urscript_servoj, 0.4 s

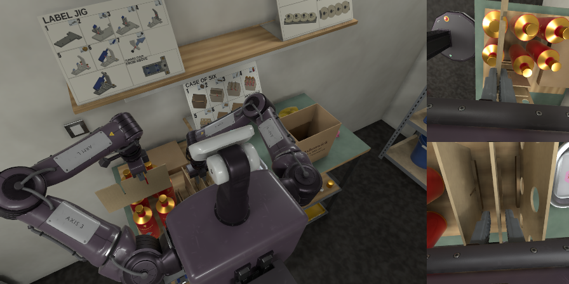R joints 98 13 -129 87 -53 9 -17, 492 -78 149, 0 0 -100, 1 -100 0, 22. L joints 139 37 -123 116 -74 33 73, 429 164 423, 0 0 -100, 100 0 0, 3. Torso joints 922. Base. Camera -192 147 1214, 61 -27 -75, -44 -90 -4
servoj([1.7051, 0.2346, -2.2542, 1.5105, -0.9272, 0.1640, -0.2925]) # right
rq_move(204) # right
servoj([2.4200, 0.6484, -2.1408, 2.0180, -1.2842, 0.5818, 1.2654]) # left
rq_move(247) # left
set_torso([0.922])
set_base([0.000, 0.000, 0.0000])

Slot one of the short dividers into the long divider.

servoj([1.6969, 0.2326, -2.2570, 1.5024, -0.9224, 0.1605, -0.2959]) # right
rq_move(181) # right
rq_move(255) # left
set_base([0.000, 0.000, -0.0001])
